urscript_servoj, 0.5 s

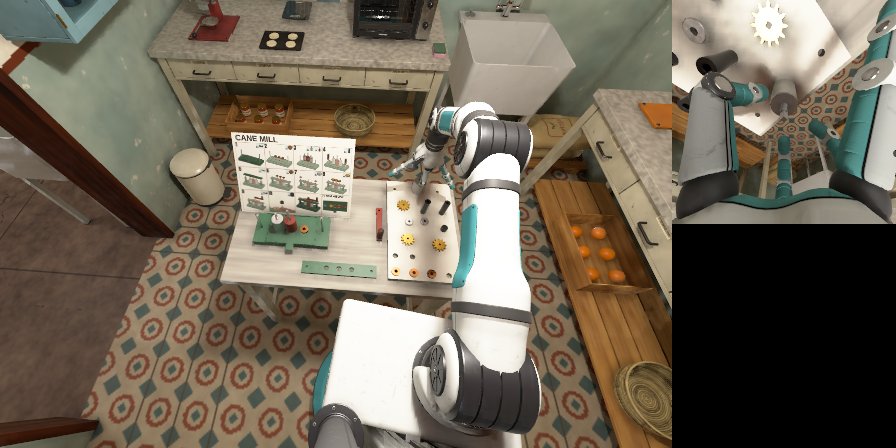R joints -2 67 61 0 52 5, 743 26 94, -1 0 -100, 100 -5 -1, 67, tips 0 -41 143, 113 -37 129, 25 34 143, -24 33 143, -109 -35 133. Torso joints 869. Base. Camera 10 201 926, 49 10 -87, 20 -98 0
servoj([-0.0379, 1.1690, 1.0670, -0.0022, 0.9084, 0.0895])
rq_move(148)
set_thumb([0.000, -0.041, 0.143])
set_index([0.113, -0.037, 0.129])
set_middle([0.025, 0.034, 0.143])
set_ring([-0.024, 0.033, 0.143])
set_little([-0.109, -0.035, 0.133])
set_torso([0.869])
set_base([0.000, 0.000, 0.0000])

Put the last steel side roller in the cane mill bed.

servoj([-0.0355, 1.2001, 1.0489, 0.0008, 0.8899, 0.0808])
rq_move(149)
set_index([0.114, -0.037, 0.128])
set_little([-0.113, -0.037, 0.128])
